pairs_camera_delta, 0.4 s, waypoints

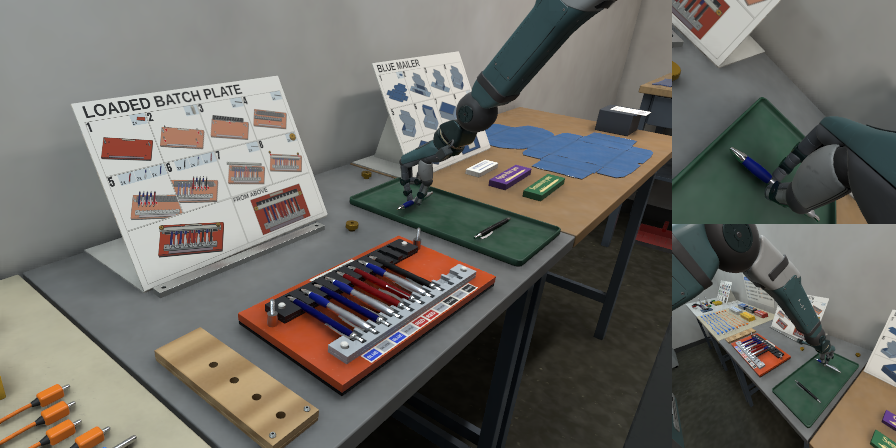R 169 -57 1159, -1 89 45, -72 -32 62, 0, tips 15 36 125, 16 57 126, 6 44 66. Base. Camera 460, 5 -90 -42

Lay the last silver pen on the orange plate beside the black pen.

position x=+0 y=-8 z=-4 rotation rx=-0.1 ry=-0.2 rz=+0.1 grip=+1 thumb thumb_x=+1 thumb_y=+7 thumb_z=-2 index index_x=+1 index_y=-7 index_z=-3 middle middle_x=+0 middle_y=+1 middle_z=-2 | base forward=+0 left=+0 turn_left=+0.0
